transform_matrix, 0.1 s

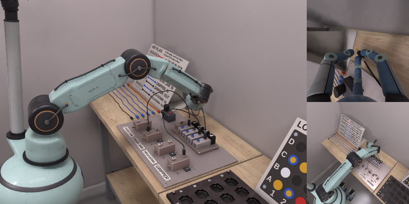R 698 6 46, 39 67 -63, -32 -54 -77, 16, tips 0 -19 147, 14 9 149, -11 6 151. Camera -279 -1015 755, 53 73 -44, 81 -59 -2
matrix: 0.860 -0.324 0.394 0.698 -0.510 -0.545 0.665 0.006 -0.001 -0.773 -0.634 0.046; gripper: 0.016; thumb: 0.000 -0.019 0.147; index: 0.014 0.009 0.149; middle: -0.011 0.006 0.151

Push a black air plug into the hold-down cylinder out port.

matrix: 0.860 -0.338 0.383 0.694 -0.510 -0.560 0.653 0.000 -0.006 -0.757 -0.654 0.073; gripper: 0.001; thumb: 0.000 -0.020 0.147; index: 0.010 0.007 0.148; middle: -0.006 0.006 0.150
